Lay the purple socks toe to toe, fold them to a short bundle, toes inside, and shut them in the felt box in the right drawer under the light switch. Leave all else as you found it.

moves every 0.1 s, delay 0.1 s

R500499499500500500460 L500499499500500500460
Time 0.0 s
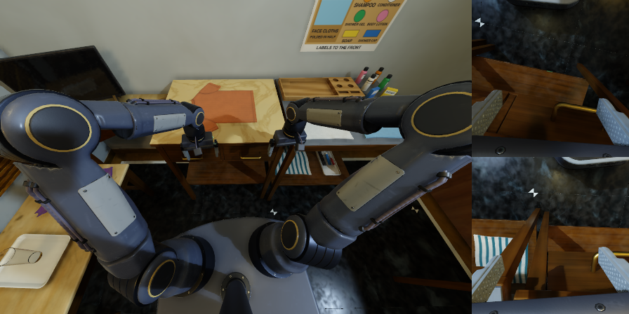C556 R553641350500600500401500486110e579539290 L466641345500600500401500485110e436539287 E492556

R500491499500500500460 L499485499500500500460
R499478499500500500460 L499464498500500500460
R499470499 L492452493
R499468498500500500460 L483454484
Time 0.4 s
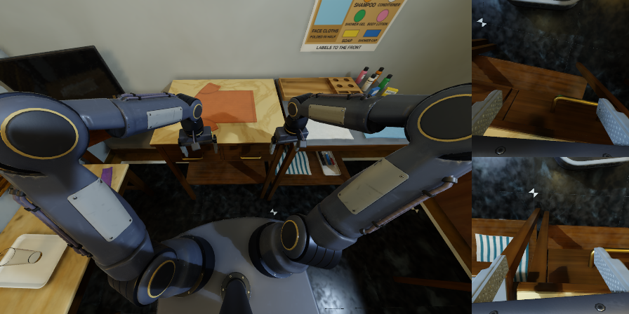C556 R552634350500600500401500485086e578537286 L464629344500600500401500485100e434536280 E492556

R499468497500500500466 L475460477500500500460
R499467496 L469464473500500500460
R499468495 L466467471
R498469494 L466467470
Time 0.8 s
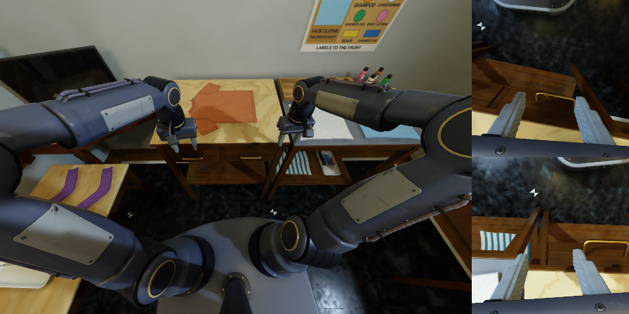C556 R552620348500600500401500485052e578535279 L452613333501600501401501485046e426532262 E492556

R499470493 L467468471
R499470492 L467468471499500501500
R498469493 L467467470
R498469493 L468468471
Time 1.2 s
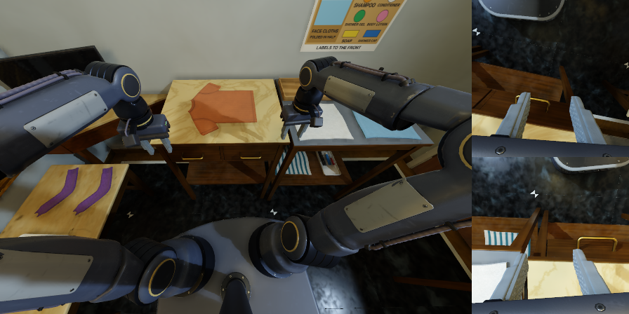C556 R552607346500600500401500485052e577533273 L438599321500600500401500486046e420532245 E492556

R499469493 L467468471
R499470493 L467468471
R499477494 L476476479
L488488490
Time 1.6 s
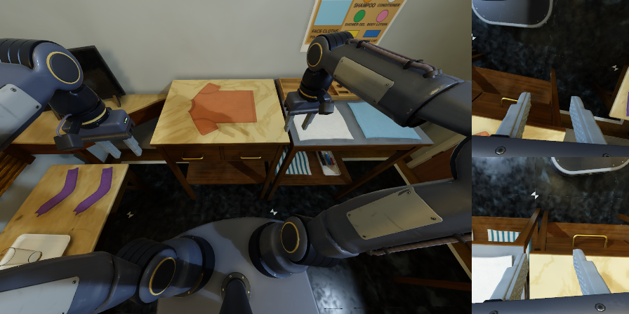C556 R551595343500600500401500485052e577533269 L425586310500600501401501486046e418535232 E492556

L498498498
hold
hold
R500499499 E510496
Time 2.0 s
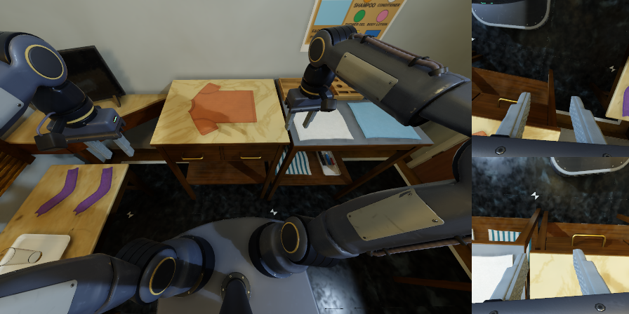C556 R551595343500600500401500485052e577533269 L425586309500600500401500486046e418535232 E492556

E535487
E568474
E600463
E619456
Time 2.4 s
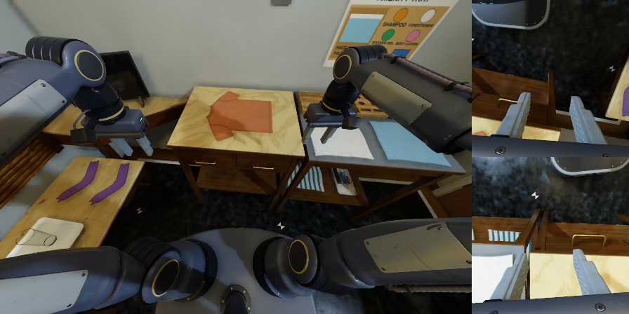C551 R575596327500600500400500509052e583534249 L445587323500600500400500509046e420536250 E505551

E621455
E605461
E573472
hold
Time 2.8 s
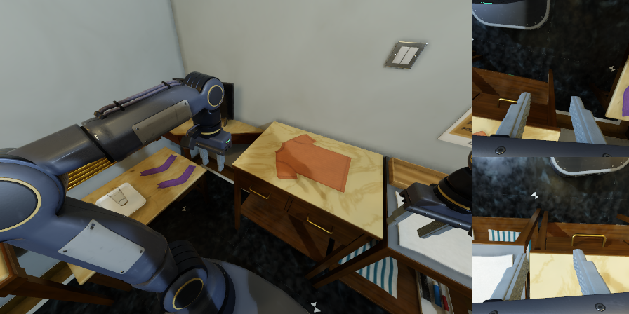C541 R611600282500600500415500552052e583538208 L492591337500600500415500553046e437540282 E532541

hold
hold
hold
hold
hold
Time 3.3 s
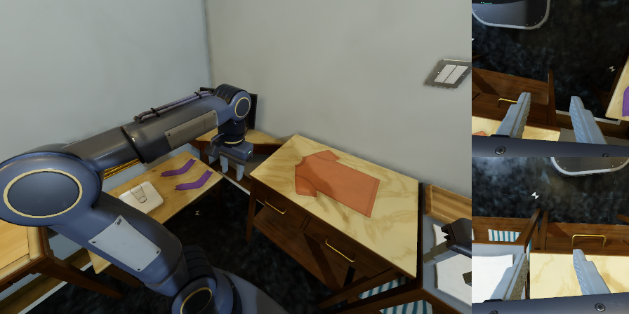C540 R614600275500600500418500557052e582539204 L499591337500600500418500557046e440540285 E535540

hold
B501501503
B503504511
B506507521
B509511532
B512515543
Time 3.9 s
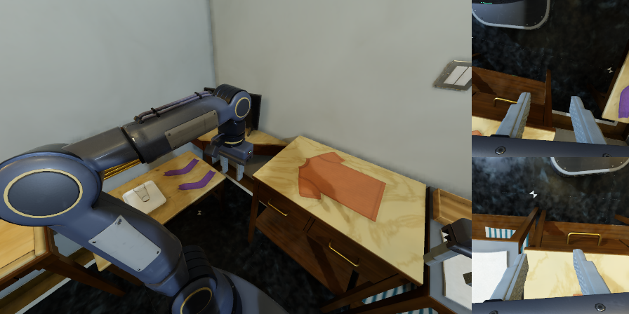C540 R614600275500600500418500557052e582539206 L499591337500600500418500557046e439540286 E535540

B515518552
B517520559
B518523566
B520526574
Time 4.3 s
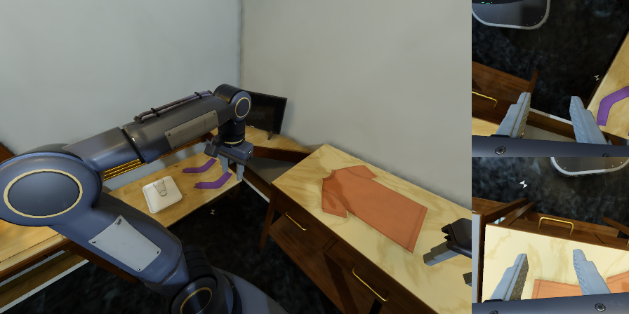C540 R613600275500600500418500557052e582539208 L498591337500600500418500557046e438540286 E535540

B521527576
B521527578
B521528581
B521528579
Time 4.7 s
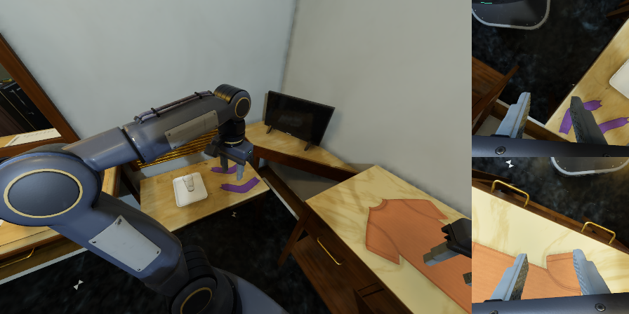C540 R614600275500600500418500557052e582539207 L498591337500600500418500557046e438540285 E535540

B521528578
B520525572
B519524570
B517522563
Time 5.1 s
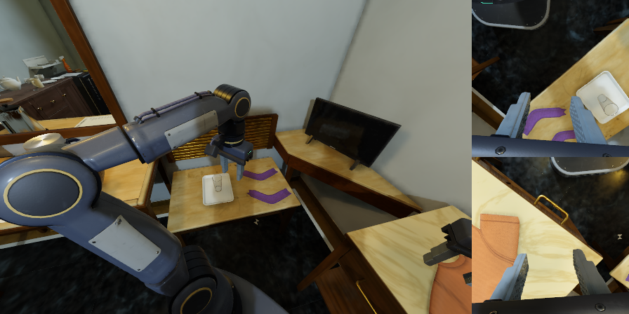C540 R614600275500600500418500557052e582539203 L498591337500600500418500557046e440540285 E535540

B515518553
B513516546
B510512536
B507509526
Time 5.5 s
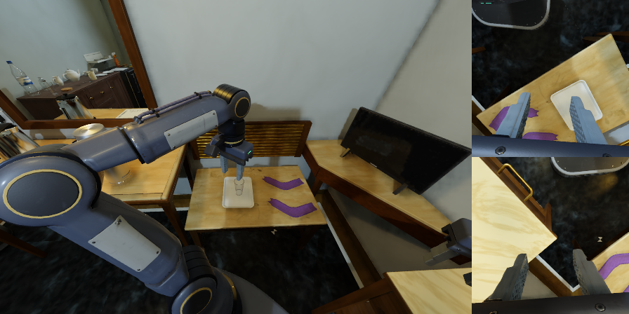C540 R613600275500600500418500557052e582539205 L498591337500600500418500557046e439540285 E535540

B504505514
B502501506
B504500509
B509500519
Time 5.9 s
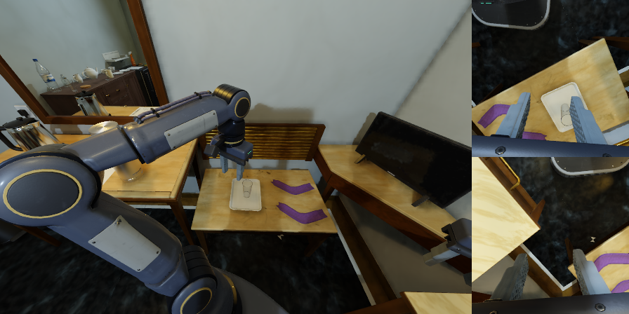C540 R614600275500600500418500557052e582539204 L499591337500600500418500557046e440540285 E535540

B514500530
B519500541
B522501550
B526501559
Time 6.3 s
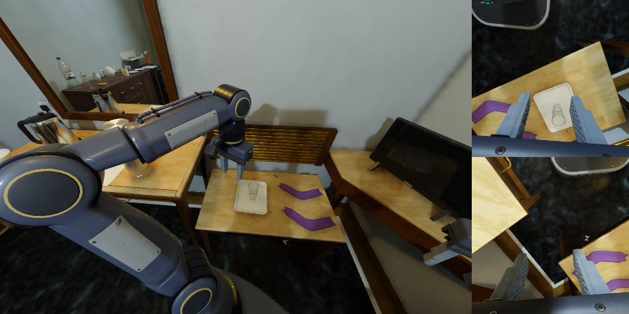C540 R614600275500600500418500557052e583539206 L499591337500600500418500557046e440540285 E535540

B530501566
B533502571
B535502577
B535502578
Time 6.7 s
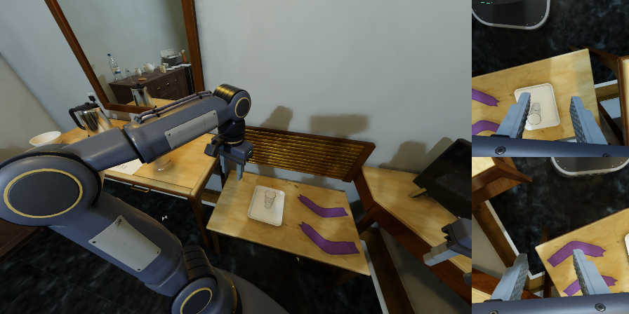C540 R614600275500600500418500557052e583539208 L498591337500600500418500557046e440540285 E535540

B535502579
B535503579
B536503580
B534502574
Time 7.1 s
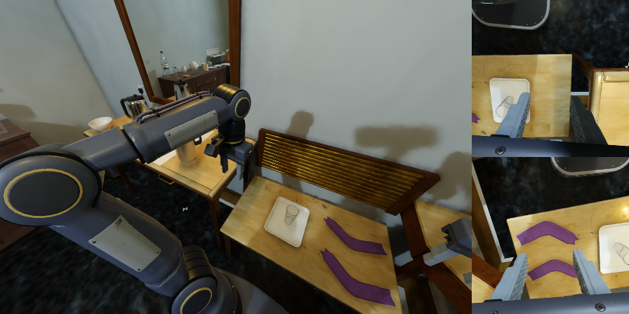C540 R614600275500600500418500557052e583539207 L498591337500600500418500557046e440540285 E535540

B531501569
B527501561
B525501556
B520501545
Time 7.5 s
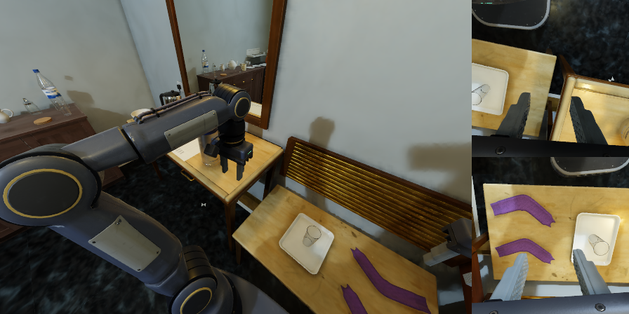C540 R613600275500600500418500557052e583539206 L498591337500600500418500557046e440540285 E535540

B517501537
B511500524
B506500514
hold
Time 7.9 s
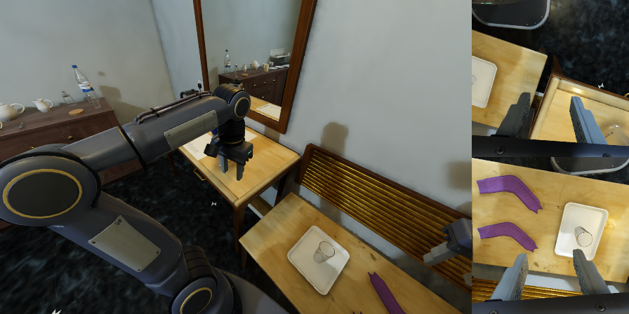C540 R613600275500600500418500557052e582539203 L498591337500600500418500557046e440540285 E535540

hold
hold
hold
E499501
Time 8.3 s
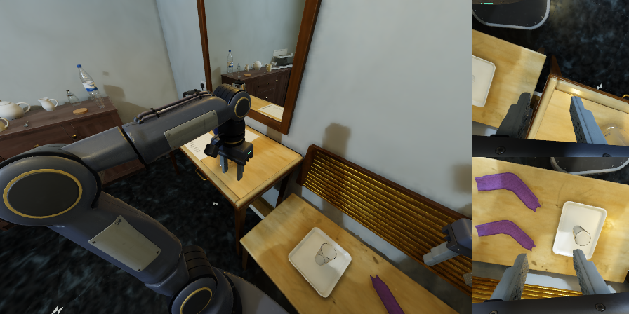C540 R614600275500600500418500557052e582539204 L499591337500600500418500557046e440540286 E535540

E486503
E460508
E426515
E394521
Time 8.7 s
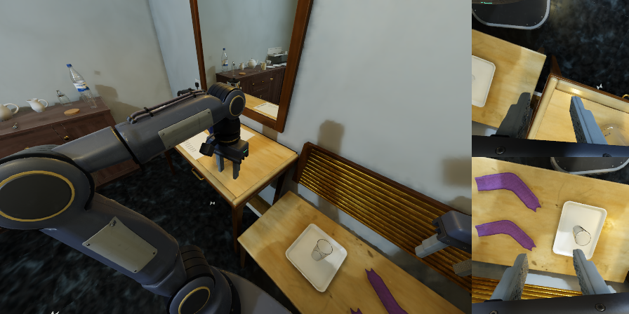C541 R609600285500600500413500550052e584538211 L489591337500600500413500550046e435540280 E530541

E370526
E359528
E361528
E377525
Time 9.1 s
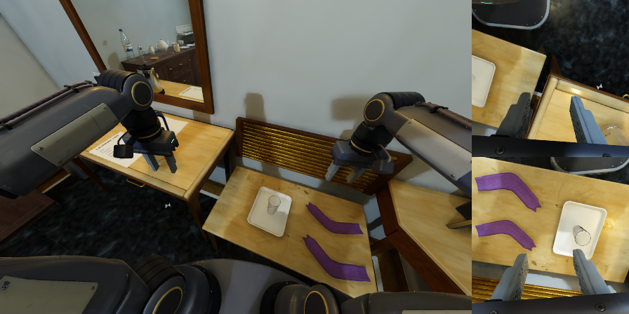C547 R565597334500600500400500498052e581536257 L435589316500600500400500498046e418538240 E499547

E404519
E441512
hold
hold
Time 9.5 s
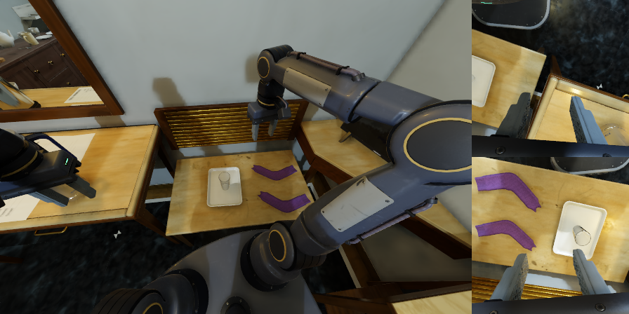C552 R520596351500600500409500460052e564534287 L407587285500600500408500460046e421536208 E476552

hold
hold
hold
hold
R502520509502506501500
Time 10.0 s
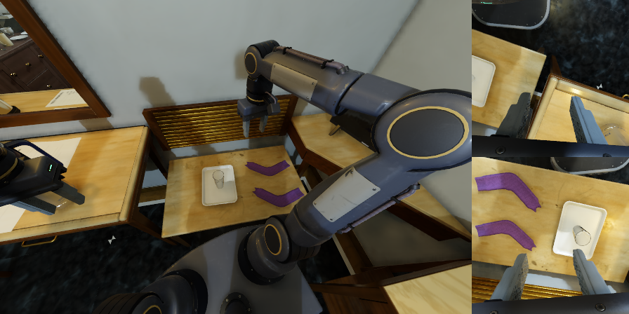C552 R517596352500600500409500458052e563534288 L406587283500600500409500458046e421536207 E475552

R504540520503511501500
R505550525504514501500
R504548524504514501500
R505549524505514501500
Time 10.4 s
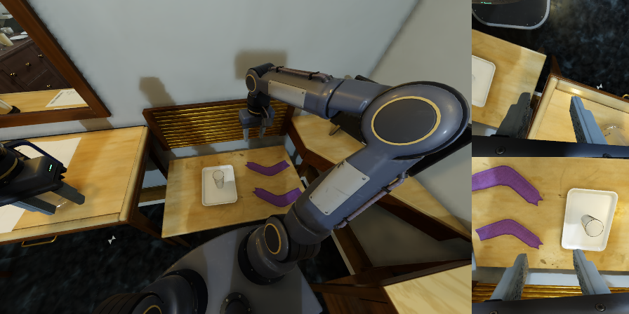C552 R519615361499600505403500475052e561536296 L406587283500600500409500458046e421536207 E475552

R505549524505514501500
R505548524505513501500
R505549525505513501500
R505549525505514501500
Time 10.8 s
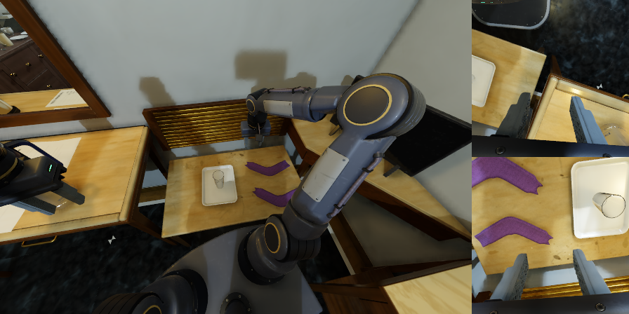C552 R521636372500599511400500495052e559540308 L406587283500600500409500458046e421536207 E475552

R505547524505514500500
R505548524505514500500
R505547524505514500500
R506549525505514499500
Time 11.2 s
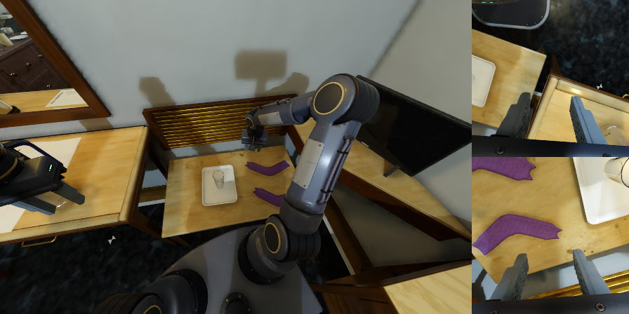C552 R523655381502599516401500513052e555545319 L406587283500600500409500458046e421536207 E475552

R505548525505513499500e482527535
R505548524505513499500
R506547524505513499500
R505547524504511499500
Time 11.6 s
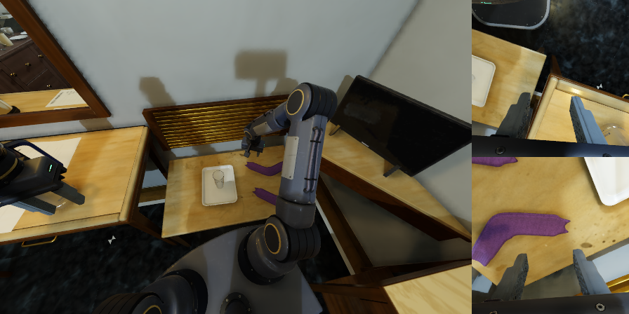C552 R525679393508597521406500535052e544560337 L406587283500600500409500458046e421536206 E475552

R505545523503509499500
R504543521
R503541519
R504540518
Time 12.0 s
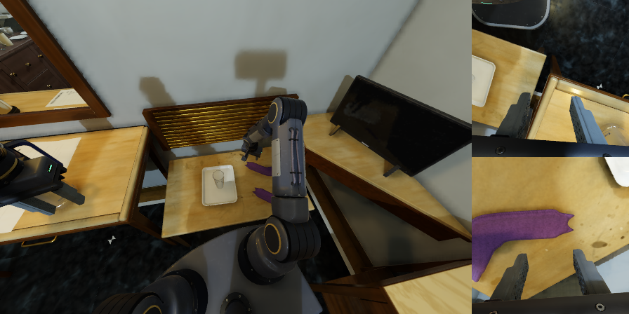C552 R527698402511597523409500542052e539576348 L406587283500600500409500458046e421536206 E475552

R503538517501500500500
R502524511e501525509
hold
hold
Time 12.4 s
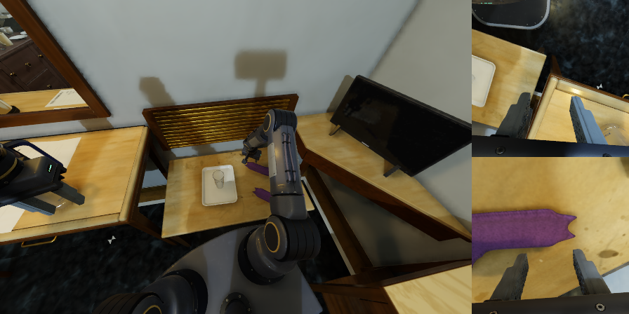C552 R528709406511597523409500542052e538587352 L406587283500600500409500458046e421536206 E475552

hold
hold
hold
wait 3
R498509499
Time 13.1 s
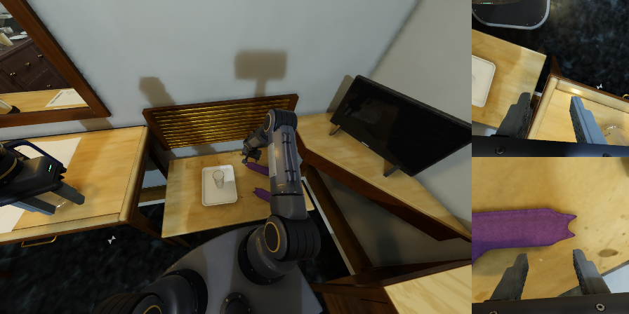C552 R528708407511597523409500542052e538587352 L406587283500600500409500458046e421536206 E475552

R497519500
R497524500500501500500
R497523499
R498514499
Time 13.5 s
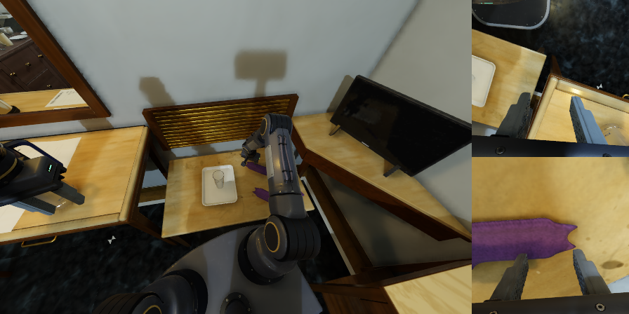C552 R527718406511597523410500543052e535594354 L406587283500600500409500458046e421536206 E475552

R499504500
hold
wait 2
R500502499
R500504499
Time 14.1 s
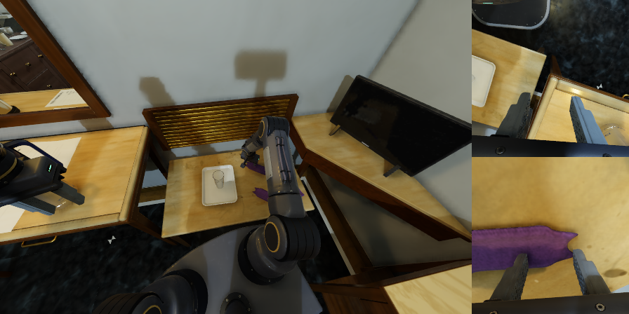C552 R527719407511597523410500543052e535595355 L406587283500600500409500458046e421536206 E475552

R500505500
R501505500
R501505499
R500505500
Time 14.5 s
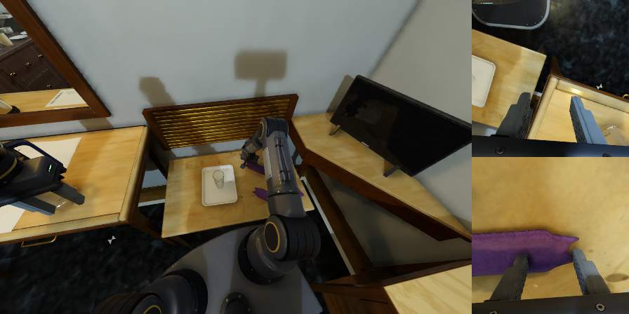C552 R527722407511597523410500543052e535598355 L406587283500600500409500458046e421536206 E475552

R500499499
R500499499
hold
hold
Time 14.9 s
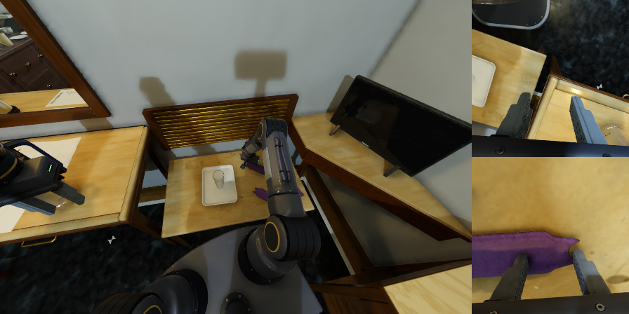C552 R527722407511597523410500543052e534598355 L406587283500600500409500458046e421536206 E475552

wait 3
R500500500
R500501500
hold
hold
R500502499500500501460
R500502499500500501460
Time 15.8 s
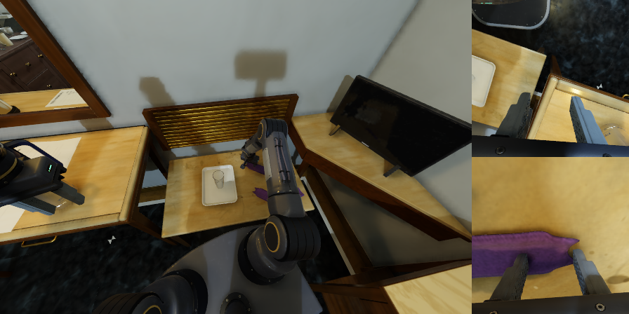C552 R527722407511597523410500543052e535598355 L406587283500600500409500458046e421536206 E475552

R500502499500500500460
hold
hold
R499502499501500501490
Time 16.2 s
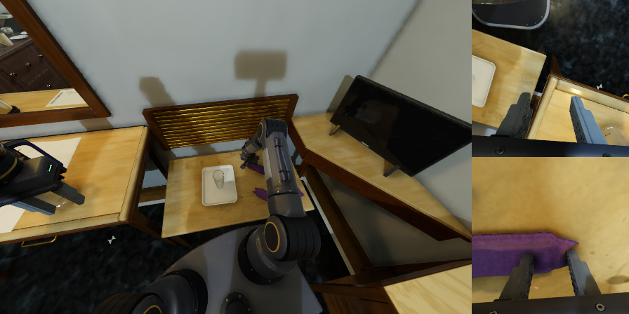C552 R527722407512597523410501543025e534598355 L406587283500600500409500458046e421536206 E475552

R499502499501500501490
R500502499500500501490
R500502499500500501490
R500502499500500500490
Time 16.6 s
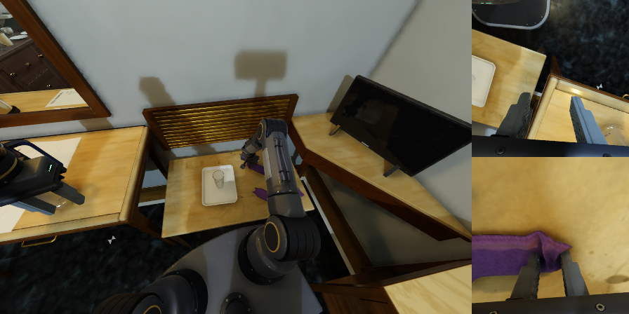C552 R526722407511597524410500543019e534598355 L406587283500600500409500458046e421536206 E475552

R500502499500500500491
R500502499500500501493
R500502499500500501495
hold
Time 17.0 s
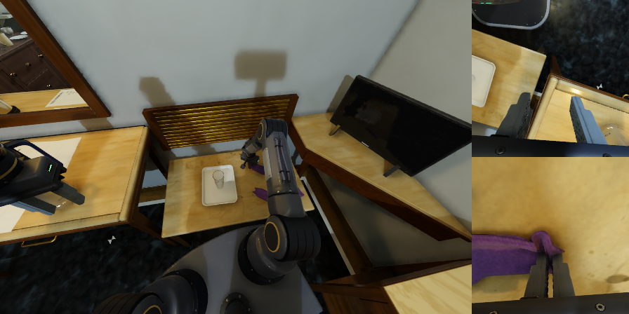C552 R527722407511597524410500543004e535598355 L406587283500600500409500458046e421536206 E475552

hold
R505489499
R511477499499499500490
R517467499492494503500
R519464497484488506500
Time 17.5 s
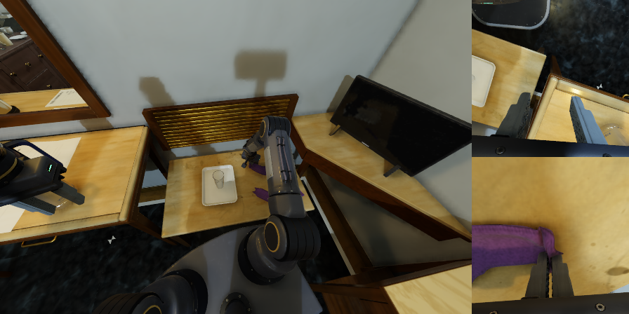C552 R529716406510597522409500541004e543592354 L406587283500600500409500458046e422536206 E475552

R522462498480484507500
R522462496478483507500
R522462495477484506500
R522461496479485504500
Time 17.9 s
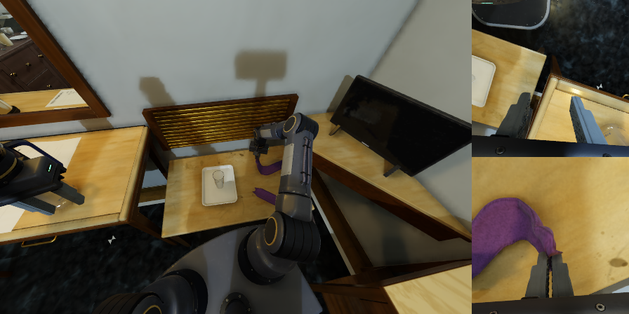C552 R539700405499600494402501520004e560593351 L406587283500600500409500458046e421536206 E475552

R524457498486490503500
R525454499
R526452501
R525453500
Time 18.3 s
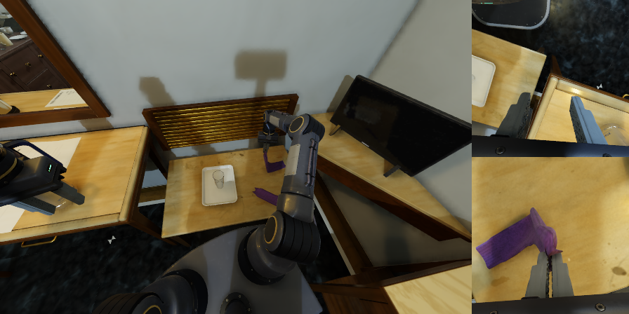C552 R549682405497597478400499509004e563588348 L406587283500600500409500458046e421536206 E475552

R527454497e514479487
R529457491
R531463481500499500500
R531470471500498500500
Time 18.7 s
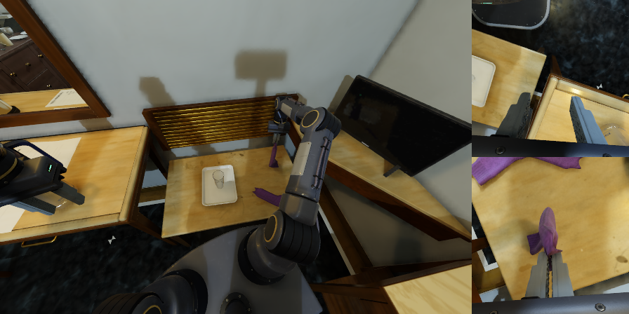C552 R561663403497597478400499509004e570577341 L406587283500600500409500458046e421536206 E475552

R532477464500497500500
R531483461
R531486460499498500500
R531487459499497500500
